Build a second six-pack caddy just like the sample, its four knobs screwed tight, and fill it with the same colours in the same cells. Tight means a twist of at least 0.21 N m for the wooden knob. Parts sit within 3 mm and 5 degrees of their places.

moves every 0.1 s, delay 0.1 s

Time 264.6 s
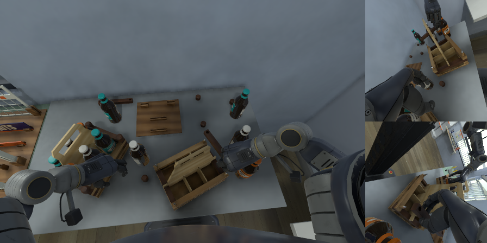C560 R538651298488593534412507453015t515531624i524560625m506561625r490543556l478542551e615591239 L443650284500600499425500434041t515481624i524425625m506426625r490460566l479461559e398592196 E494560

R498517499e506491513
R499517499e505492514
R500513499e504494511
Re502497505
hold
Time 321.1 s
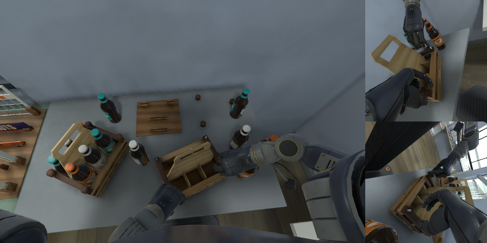C560 R537656297485591539411505455030t515524625i524569625m506569625r490540566l478539560e621578247 L492664266502600503441504420009t499470624i531436625m507457571r490459564l479460558e427600183 E494560

Lt517507500i484493500
Lt513503500i488498500
Lt507496499i495505499
Lt502489498i500512498
Lt501486497i502515497
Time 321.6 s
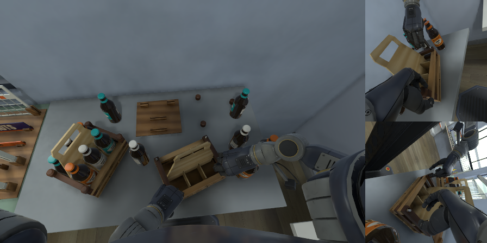C560 R537656297485591539411505455030t515524625i524569625m506569625r490540566l478539560e621578247 L492664265502600503441504420014t516473624i515432625m507457571r490459564l479460558e427600183 E494560

Lt497490498
hold
Lt496498499i502503499
Lt496498499i503502499
Lt496497500i504502499
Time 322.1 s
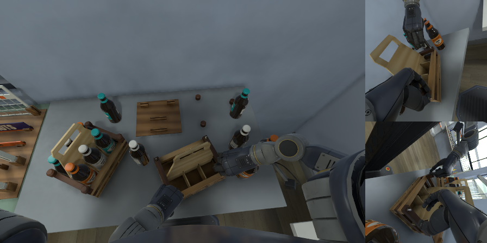C560 R537656297485591539411505455030t515524625i524569625m506569625r490540566l478539560e621578247 L492664266502600503441504420000t512461621i519446622m507457571r490459564l479460558e427600183 E494560

Lt496496501i504502500
Lt496496501i504503500
Lt497496500i503503500
Lt498496500i502503500
Lt491508501i506492503
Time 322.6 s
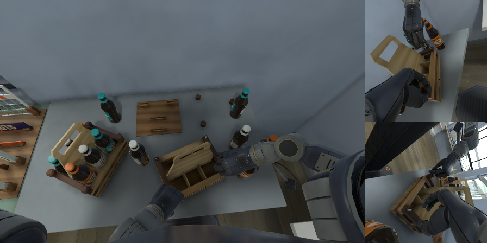C560 R537656297485591539411505455030t515524625i524569625m506569625r490540566l478539560e621578247 L492664265502600503441504420000t508457623i525450622m507457571r490459564l479460558e427600183 E494560

Lt489510501i508489503
Lt491510501i507489502
Lt500509501i500491501
Lt509509500i491491500
Lt516509500i485492500
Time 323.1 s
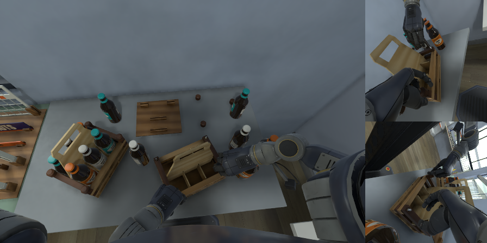C560 R537656297485591539411505455030t515524625i524569625m506569625r490540566l478539560e621578247 L492664266502600503441504420011t502471624i528434625m507457571r490459564l479460558e427600183 E494560

Lt515506499i486495500
Lt510499499i492502500
Lt504491499i498510499
Lt501486498i501515498
Lt498488498i502513497
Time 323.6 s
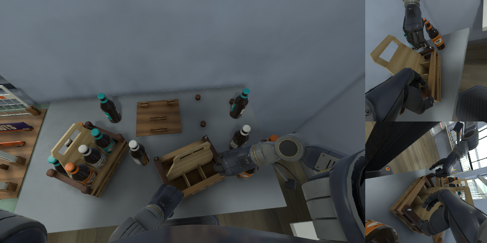C560 R537656297485591539411505455030t515524625i524569625m506569625r490540566l478539560e621578247 L492664265502600503441504420006t517468623i516438624m507457571r490459564l479460558e427600183 E494560

Lt497493498
Lt496497499
Lt496498499i502502499
Lt496498500i504502500
Lt496497500i505502500
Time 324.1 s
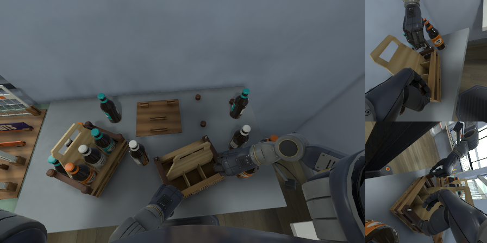C560 R537656297485591539411505455030t515524625i524569625m506569625r490540566l478539560e621578247 L492664266502600503441504420000t511460621i519447622m507457571r490459564l479460558e427600183 E494560

Lt496496501i504502500
Lt496496501i503503500
Lt497496501i502503500
Lt492507502i506493503
Lt491509501i508490503
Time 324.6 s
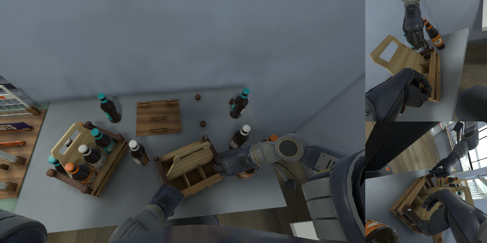C560 R537656297485591539411505455030t515524625i524569625m506569625r490540566l478539560e621578247 L492664265502600503441504420000t506459624i525449623m507457571r490459564l479460558e427600183 E494560

Lt491509500i508490502
Lt497508500i502492501
Lt506509500i494492500
Lt514509500i487492500
Lt517507500i485494500
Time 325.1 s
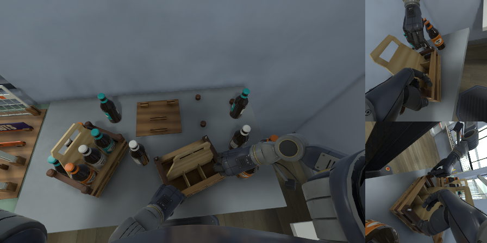C560 R537656297485591539411505455030t515524625i524569625m506569625r490540566l478539560e621578247 L492664266502600503441504420011t502472624i528434625m507457571r490459564l479460558e427600183 E494560

Lt512502500i490499500
Lt506494499i496506499
Lt502487498i500513498
Lt500486497i501514497
Lt497491498
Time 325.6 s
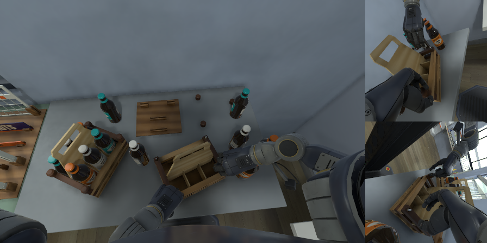C560 R537656297485591539411505455030t515524625i524569625m506569625r490540566l478539560e621578247 L492664265502600503441504420005t517468623i516439624m507457571r490459564l479460558e427600183 E494560

Lt496496499i501505498
Lt496498500i502502499
Lt496498500i503501500
Lt496497500i505501500
Lt496496500i505502500
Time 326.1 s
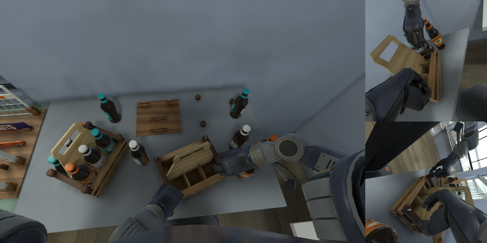C560 R537656297485591539411505455030t515524625i524569625m506569625r490540566l478539560e621578247 L492664266502600503441504420000t511460622i519446622m507457571r490459564l479460558e427600183 E494560

Lt496496500i504503500
Lt497496500i503503500
Li501503500
Lt491509502i506491503
Lt489511502i508488503
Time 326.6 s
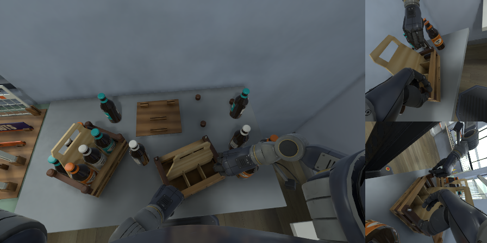C560 R537656297485591539411505455030t515524625i524569625m506569625r490540566l478539560e621578247 L492664265502600503441504420000t507457622i525450622m507457571r490459564l479460558e427600183 E494560

Lt491511501i506489502
Lt501509500i498491501
Lt511509500i490492500
Lt517508500i485493500
Lt515504500i488497500
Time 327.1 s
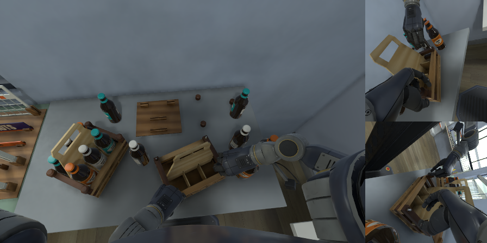C560 R537656297485591539411505455030t515524625i524569625m506569625r490540566l478539560e621578247 L492664266502600503441504420016t508475624i522431625m507457571r490459564l479460558e427600183 E494560

Lt508497499i493503499
Lt503490498i499510498
Lt501486497i501514497
Lt498489498i502512498
Lt497494498
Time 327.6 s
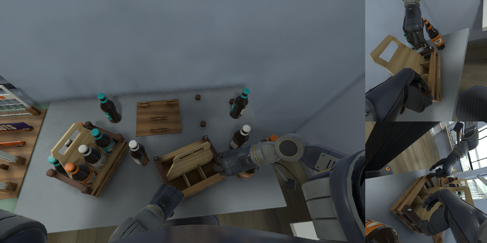C560 R537656297485591539411505455030t515524625i524569625m506569625r490540566l478539560e621578247 L492664265502600503441504420000t516463622i516443623m507457571r490459564l479460558e427600183 E494560

Lt496497499i502503499
Lt496498500i503502499
Lt496498500i504501499
Lt496497500i504502500
Lt496496500i504502500
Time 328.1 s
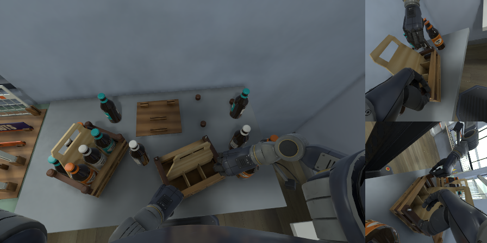C560 R537656297485591539411505455030t515524625i524569625m506569625r490540566l478539560e621578247 L492664266502600503441504420000t510459621i521447622m507457571r490459564l479460558e427600183 E494560

Lt496496501i503503500
Lt497496501i502503500
Lt492508502i506492503
Lt490510501i508489503
Lt490510501
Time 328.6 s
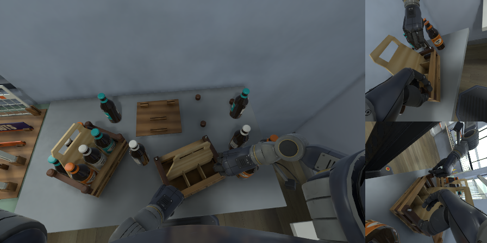C560 R537656297485591539411505455030t515524625i524569625m506569625r490540566l478539560e621578247 L492664266502600503441504420000t501463624i529443624m507457571r490459564l479460558e427600183 E494560

Lt498508500i501492501
Lt508509500i493492500
Lt516509500i486492500
Lt516507500i485494500
Lt511500499i491500500
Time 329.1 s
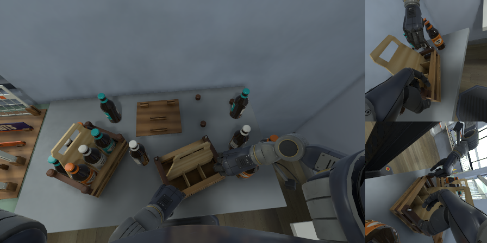C560 R537656297485591539411505455030t515524625i524569625m506569625r490540566l478539560e621578247 L492664266502600503441504420018t512476624i519430625m507457571r490459564l479460558e427600183 E494560

Lt505492498i497508499
Lt502487498i501514498
Lt498488498i502513497
Lt497492499i501509498
Lt496496499i501504499
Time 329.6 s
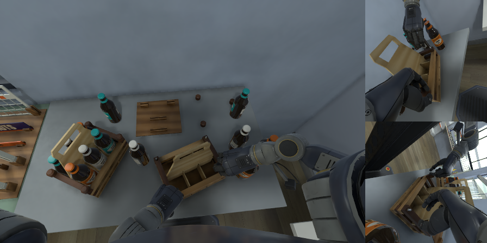C560 R537656297485591539411505455030t515524625i524569625m506569625r490540566l478539560e621578247 L492664265502600503441504420000t515463622i517445622m507457571r490459564l479460558e427600183 E494560

Lt496498499i502502499
Lt496497499i503501499
Lt496497500i504502500
Lt496496500i504502500
Lt497496501i504503500
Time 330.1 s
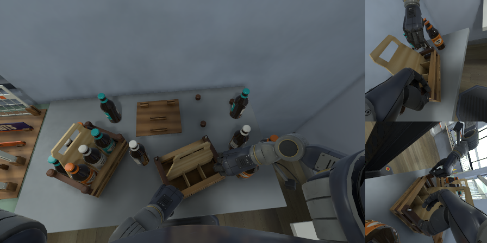C560 R537656297485591539411505455030t515524625i524569625m506569625r490540566l478539560e621578247 L492664266502600503441504420000t509459621i521447622m507457571r490459564l479460558e427600183 E494560

Lt497496501i503503500
Lt492507502i506493503
Lt491510501i507490503
Lt490510501i507490502
Lt496507501i503493501
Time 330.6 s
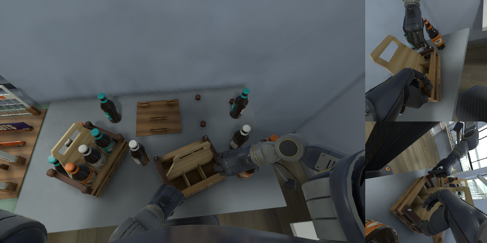C560 R537656297485591539411505455030t515524625i524569625m506569625r490540566l478539560e621578247 L492664266502600503441504420003t499466624i531440625m507457571r490459564l479460558e427600183 E494560

Lt504508500i496492500
Lt513509500i488492500
Lt517507500i484494500
Lt513503500i488498500
Lt507496499i495505500
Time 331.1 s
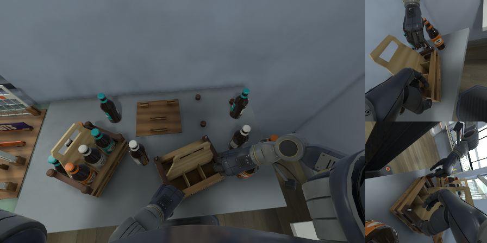C560 R537656297485591539411505455030t515524625i524569625m506569625r490540566l478539560e621578247 L492664266502600503441504420017t512476624i518430625m507457571r490459564l479460558e427600183 E494560

Lt502489498i500511498
Lt501486497i502514497
Lt498490498
Lt497494499
Lt496498499i502503499
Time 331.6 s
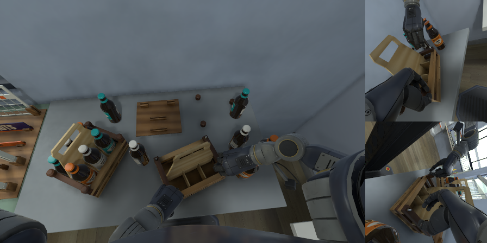C560 R537656297485591539411505455030t515524625i524569625m506569625r490540566l478539560e621578247 L492664266502600503441504420000t515462622i517445622m507457571r490459564l479460558e427600183 E494560

Lt496498500i503502500
Lt495497500i504502500
Lt495496500i504502500
Lt496496500i504503500
Lt497496501i503503500
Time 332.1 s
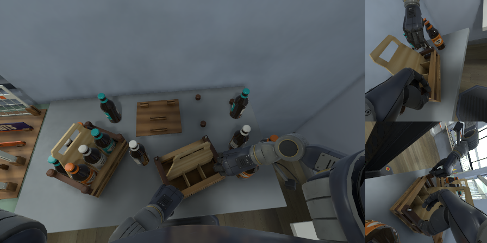C560 R537656297485591539411505455030t515524625i524569625m506569625r490540566l478539560e621578247 L492664266502600503441504420000t508458622i522448622m507457571r490459564l479460558e427600183 E494560

Li502503500
Lt492508502i507492503
Lt490511501i509489503
L499501501t491510500i507489502
Lt499509500i499491500
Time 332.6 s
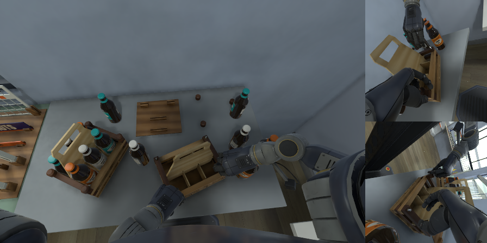C560 R537656297485591539411505455030t515524625i524569625m506569625r490540566l478539560e621578247 L492664266502600503441504420001t499465624i531441625m507457571r490459564l479460558e427600183 E494560

Lt509509500i490491500
Lt516509500i485492500
Lt516506500i487495500
Lt510499499i493502499
Lt504491499i498509499
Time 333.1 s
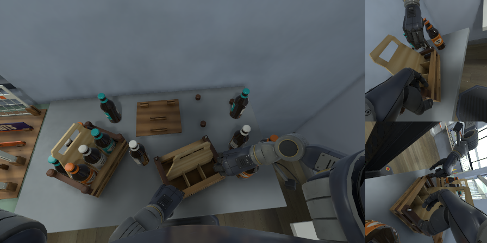C560 R537656297485591539411505455030t515524625i524569625m506569625r490540566l478539560e621578247 L492665266502600503441504420018t515476624i516430625m507457571r490459564l479460558e427600183 E494560

Lt501486498i501514498
Lt497488498i501513498
hold
Lt497497499i502504499
Lt497498499i503502499
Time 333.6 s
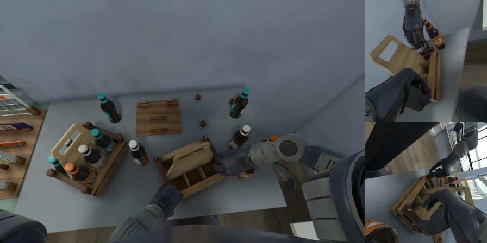C560 R537656297485591539411505455030t515524625i524569625m506569625r490540566l478539560e621578247 L492665266502600503441504420000t514462622i517446622m507457571r490459564l479460558e427600183 E494560

Lt496497499i504501499
Lt495497500i504502499
Lt496496501i504502500
Lt496496501i503503500
Lt497496500i502503500
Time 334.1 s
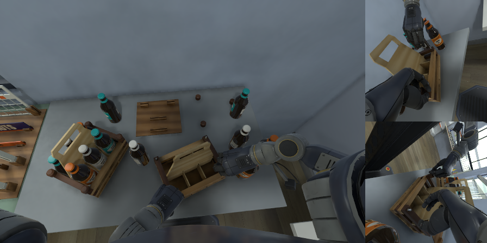C560 R537656297485591539411505455030t515524625i524569625m506569625r490540566l478539560e621578247 L492665265502600503441504420000t508458622i523449622m507457571r490459564l479460558e427600183 E494560

Lt492507502i506492503
Lt491510501i508490503
Lt491510501i508490503
Lt497508500i502493501
Lt506509500i494492500
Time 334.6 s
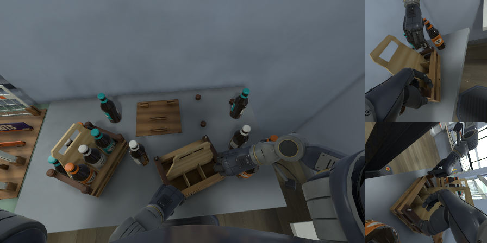C560 R537656297485591539411505455030t515524625i524569625m506569625r490540566l478539560e621578247 L492665266502600503441504420006t498468624i532438625m507457571r490459564l479460558e427600183 E494560

Lt514509500i487491500
Lt517507500i485494500
Lt512501500i490499500
Lt506494499i496507499
Lt502488498i500513498
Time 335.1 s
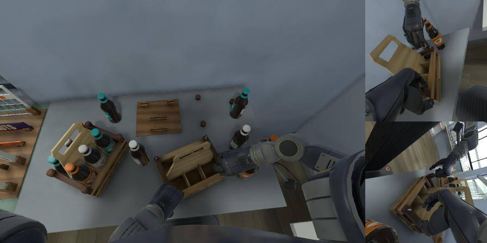C560 R537656297485591539411505455030t515524625i524569625m506569625r490540566l478539560e621578247 L492665266502600503441504420017t516475624i516431625m507457571r490459564l479460558e427600183 E494560

Lt500486497i501514497
Lt497491498
Lt496495499i501505499
Lt496498500i502502500
Lt496498500i503501500
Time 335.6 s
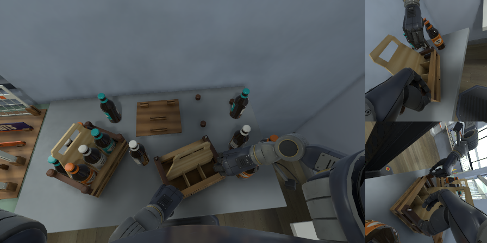C560 R537656297485591539411505455030t515524625i524569625m506569625r490540566l478539560e621578247 L492665266502600503441504420000t514461621i517446622m507457571r490459564l479460558e427600183 E494560

Lt496497500i505501499
Lt496496500i505502499
Lt496496500i504502500
Lt497496500i503503500
Li501503500
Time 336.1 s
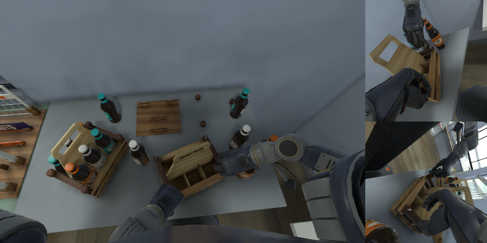C560 R537656297485591539411505455030t515524625i524569625m506569625r490540566l478539560e621578247 L492665265502600503441504420000t508457622i524449622m507457571r490459564l479460558e427600183 E494560

Lt491509502i506491503
Lt489511502i508488503
Lt491511501i506489502
Lt501509500i498491501
Lt511509500i490491500
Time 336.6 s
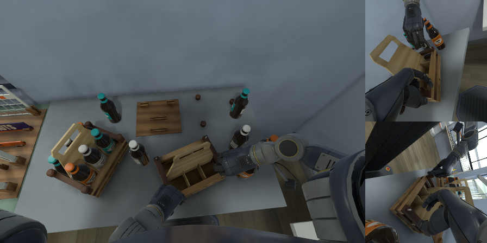C560 R537656297485591539411505455030t515524625i524569625m506569625r490540566l478539560e621578247 L492665266502600503441504420007t498469624i531437625m507457571r490459564l479460558e427600183 E494560

Lt517508500i485493500
Lt515504500i488497500
Lt508498499i493504500
Lt503490498i499510498
Lt501486497i501514497
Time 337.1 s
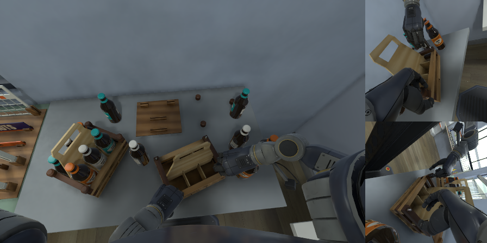C560 R537656297485591539411505455030t515524625i524569625m506569625r490540566l478539560e621578247 L492665266502600503441504420015t516474624i515433625m507457571r490459564l479460558e427600183 E494560

Lt498489498i502511498
Lt497494499
Lt496497500i502503499
Lt496498500i503502499
Lt496497499i504502499
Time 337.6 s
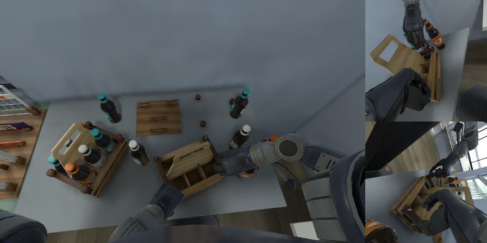C560 R537656297485591539411505455030t515524625i524569625m506569625r490540566l478539560e621578247 L492665266502600503441504420000t513461622i518446622m507457571r490459564l479460558e427600183 E494560

Lt496497500i504502500
Lt496496500i504502500
Lt496496501i503503500
Li502503500
Lt499500501i502500501
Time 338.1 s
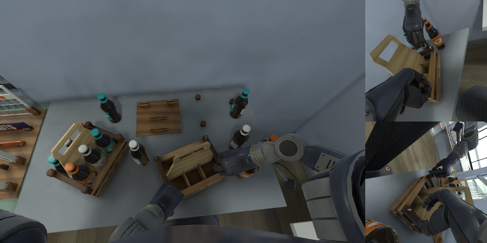C560 R537656297485591539411505455030t515524625i524569625m506569625r490540566l478539560e621578247 L492665265502600503441504420000t508457622i524449622m507457571r490459564l479460558e427600183 E494560

Lt495505501i504494502
Lt490510501i507489503
Lt490511501i506489502
Lt498510500i501490501
Lt508510500i493491500
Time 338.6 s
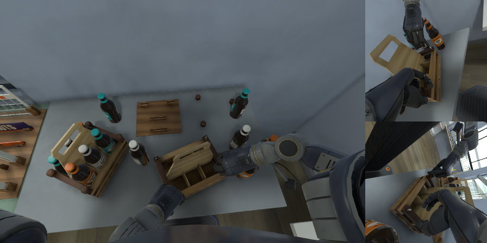C560 R537656297485591539411505455030t515524625i524569625m506569625r490540566l478539560e621578247 L492665266502600503441504420004t498467624i531439625m507457571r490459564l479460558e427600183 E494560

Lt514509500i487492500
Lt514506500i487495500
Lt499499500i500500501
Lt503501500i497500500m500500503r500501501l500500501
Lt503501500i497500500r500500502
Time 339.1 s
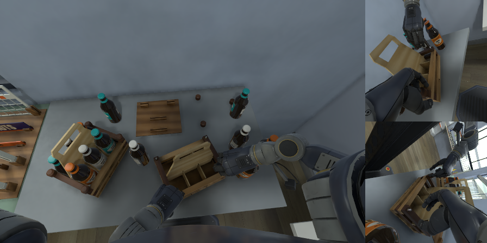C560 R537656297485591539411505455030t515524625i524569625m506569625r490540566l478539560e621578247 L492665266502600503441504420017t510475624i520430626m507457571r490459564l479460558e427600183 E494560

Lr500500502
Rt500496501i500505502m500496498 Lr500500501l500501501
Rt500485502i498517503m499484486
Rt500473500i495527500m499477470 Li499500500
Rt500470498i495528497m500481460
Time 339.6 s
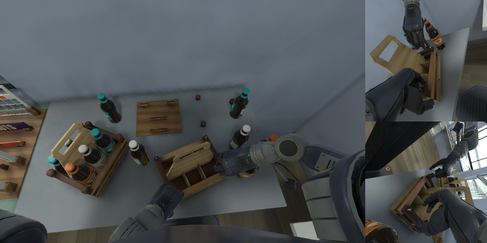C560 R537656297485591539411505455039t515515626i523581628m505557616r490540566l478539560e621578247 L492665266502600503441504420019t515477624i516430625m507457574r490459566l479461560e427600183 E494560

Rt500478497i494519496m501492469
Rt500488497i496509497m501500482
Rm501499492
Rm500499495
hold
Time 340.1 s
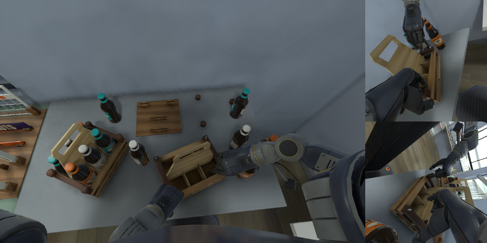C560 R537656297485591539411505455070t515488623i516601625m506544575r490540566l478539560e621578247 L492665266502600503441504420019t515477624i515430625m507457574r490459566l478461560e427600183 E494560

R499500499t500506501i499498500m500500499
R496501497498500499500t500515501i499489500
R491501494495501499500t500516501
R488502492494501498500t500514501
R487502491493501498500t500514500i500492499
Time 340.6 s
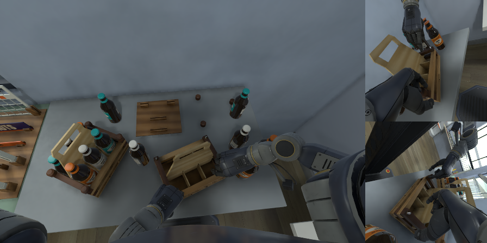C560 R534657295487593534410504456047t515505624i515590625m506544574r490540566l478539560e621579251 L492665266502600503441504420019t515477624i515430625m507457574r490459566l478461560e427600183 E494560

R486502489493501498500t500513500i500488500
R485503488492501497500t500511500i500488500
R484503488491502497500t500510500i500488500
R484503489491502497500t500508500i500488500
R484505490492501498500t500508500i500488500
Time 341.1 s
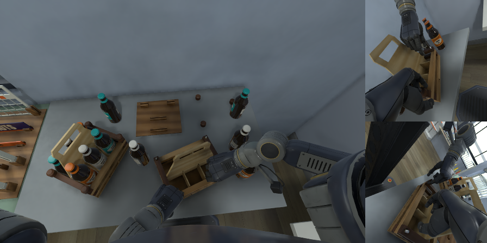C560 R527658289492598520409502457023t515521624i515574625m506544574r490540566l478539560e619583259 L492665266502600503441504420019t515477624i515430625m507457574r490459566l478461560e427600183 E494560

R484507490492501498500t501509500i501488500
R487510491t500510500i501489500
R490512493498500499500t500510500i501494500
R492513495t500504500i500496500
R493513496t500500499
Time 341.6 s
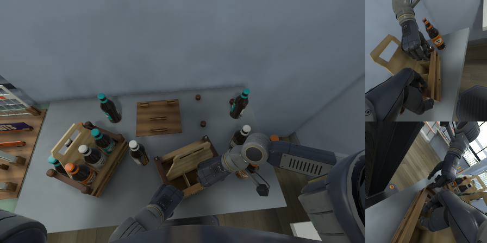C560 R520664284495599511409500458002t515535625i516559626m506544574r490540566l478539560e614592266 L492665266502600503441504420019t515477624i515430625m507457574r490459566l478461560e428600183 E494560

R493512497t501504498i501493498m500500499r500500499l500500499
R493511497t500502500i500499500m500499500
R496507498t500503500i500497499m500500499
Rt500507498i501493497m500500498r500500498l501500498
Rt500500501i500502500m500500501r500500501l501500501
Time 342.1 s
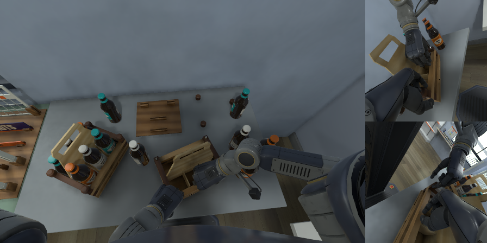C560 R518669283495599511409500458000t515538623i517553624m506544573r490540565l479539559e612595267 L492665266502600503441504420019t515477624i515430625m507457574r490459566l478461560e428600183 E494560

Rm500500501
Rt500497501i499505502
R500502500
R499505500
R499507499
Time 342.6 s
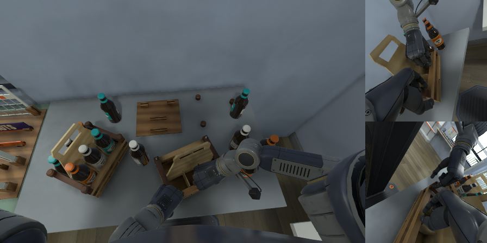C560 R518670283495599511409500458000t515536624i516557626m506544574r490540567l479539560e611595267 L492665266502600503441504420019t515477624i515430625m507457574r490459566l478461560e428600183 E494560

R500507499
R501507500
R501508500i500502500
hold
Rt500501500
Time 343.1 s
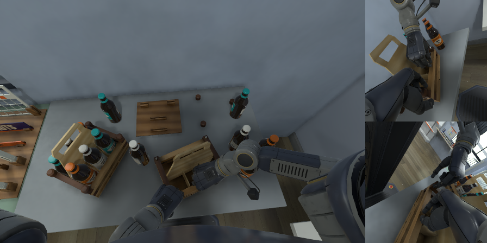C560 R518671283495599511409500458000t515536624i516556625m506544574r490540567l479539560e611596267 L492665266502600503441504420019t515477624i515430625m507457574r490459566l478461560e428600184 E494560

R501507500i500502501
Rt500502500i500499500r500500499l500500499
R501506500500500500500t501507498i501495498m500500498r500500498l500500498
Rt501510497i501492497m500500497r500500497l500500497
Rt501508498i501494498m500500497r500500497
R500506500t501507498i500497499m500500497r500500497l501500497
